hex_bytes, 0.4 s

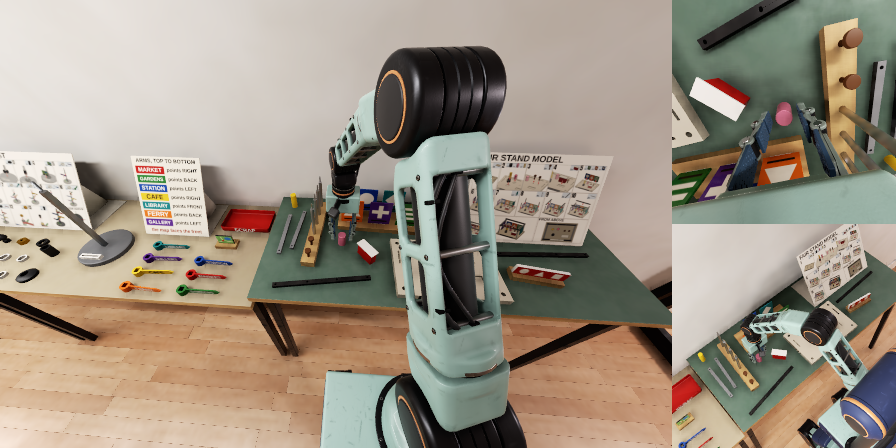R 21 567 507, 0 100 0, -100 0 7, 45. Base. Camera 618, 0 72 70, 100 0 0

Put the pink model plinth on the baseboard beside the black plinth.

801800811800800800E74800800800
